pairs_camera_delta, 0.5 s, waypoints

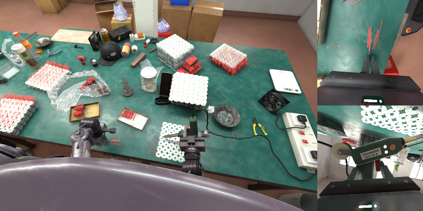R 171 114 725, 16 -70 70, -95 8 30, 54. L -309 199 818, 0 53 85, -8 85 -53, 5. Base. Head 12 58. Camera 1567, 0 -53 -85

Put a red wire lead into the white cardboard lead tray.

R: position x=+0 y=+0 z=+0 rotation rx=+0.2 ry=+0.5 rz=+0.0 grip=-10 | L: position x=+8 y=+9 z=-1 rotation rx=-0.1 ry=+3.5 rz=+5.7 grip=+2 | base forward=+0 left=+0 turn_left=+0.0 | head pan=-0.1 tilt=+0.0
